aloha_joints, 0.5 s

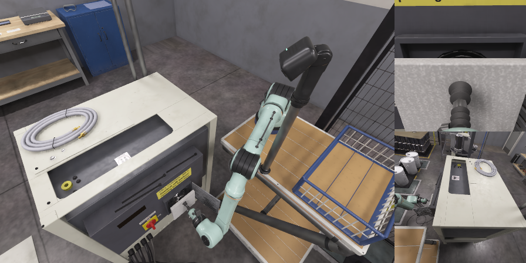R joints -107 93 1 67 -74 96 -32, 286 551 787, 100 -1 -1, 0 -97 23, 0. Camera -43 747 1745, 51 -44 -74, -66 -75 0
[-1.862, 1.626, 0.022, 1.167, -1.297, 1.684, -0.559, 0.00]

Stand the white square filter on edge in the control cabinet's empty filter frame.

[-1.841, 1.621, 0.000, 1.196, -1.310, 1.663, -0.542, 0.00]
